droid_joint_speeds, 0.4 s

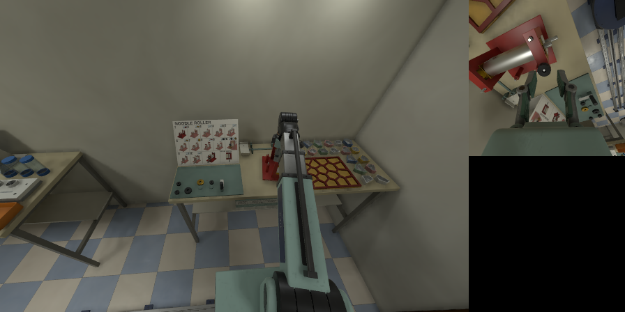R joints 11 102 77 77 0 -102 -71, 640 -112 192, 0 0 -100, -87 50 0, 38. Torso joints 605. Base. Camera 37 165 791, 72 -5 -69, -6 -100 0

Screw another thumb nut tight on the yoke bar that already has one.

[-0.29, 0.01, -0.013, -0.013, 0.00, -0.01, -0.41, 0.55, 0.000, 0.000, 0.000, 0.000]
